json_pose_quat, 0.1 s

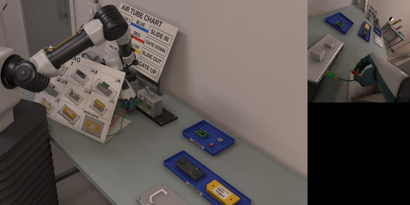R 340 -419 924, 2 -1 -100, -58 -81 0, 7, tips 15 33 124, 24 56 125, 6 55 125, -10 43 56, -22 42 50. Base. Camera -930 -972 1858, 79 28 -54, 35 -94 4
{"arm": {"position": [0.340, -0.419, 0.924], "rotation": [0.002, 0.952, -0.306, 0.009], "gripper": 0.007, "thumb": [0.015, 0.033, 0.124], "index": [0.024, 0.056, 0.125], "middle": [0.006, 0.055, 0.125], "ring": [-0.010, 0.043, 0.056], "little": [-0.022, 0.042, 0.050]}, "base": [0.000, 0.000, 0.000]}

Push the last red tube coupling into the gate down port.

{"arm": {"position": [0.344, -0.430, 0.924], "gripper": 0.000, "thumb": [0.017, 0.050, 0.119], "index": [0.022, 0.048, 0.122], "middle": [0.005, 0.046, 0.120], "ring": [-0.011, 0.042, 0.056], "little": [-0.021, 0.042, 0.050]}}
